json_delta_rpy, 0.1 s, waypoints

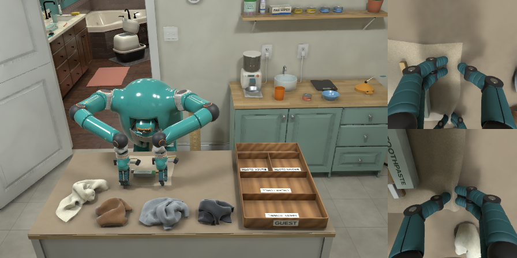R 571 -14 815, 0 0 -100, 100 4 0, 6, tips 0 -11 142, 12 12 144, -12 12 144. L 562 166 816, 0 0 -100, 100 5 0, 17, tips 0 18 145, 12 -16 146, -12 -16 146. Base. Camera 1940 464 1878, -87 -9 -48, -8 100 -3

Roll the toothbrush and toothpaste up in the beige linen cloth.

{"right": {"position": {"x": -1.0, "y": -1.0, "z": 0.0}, "rotation": {"roll": 0.0, "pitch": 0.0, "yaw": -0.1}, "grip": 0.00, "thumb": {"thumb_x": 0.0, "thumb_y": 13.0, "thumb_z": -6.0}, "index": {"index_x": 0.0, "index_y": -12.0, "index_z": -4.0}, "middle": {"middle_x": 0.0, "middle_y": -11.0, "middle_z": -4.0}}, "left": {"position": {"x": -2.0, "y": 0.0, "z": -1.0}, "grip": 0.11, "thumb": {"thumb_x": 0.0, "thumb_y": -2.0, "thumb_z": 0.0}, "index": {"index_x": 0.0, "index_y": 2.0, "index_z": 0.0}, "middle": {"middle_x": 0.0, "middle_y": 2.8, "middle_z": -0.9}}, "base": {"forward": -0.4, "left": -0.1, "turn_left": 0.0}}
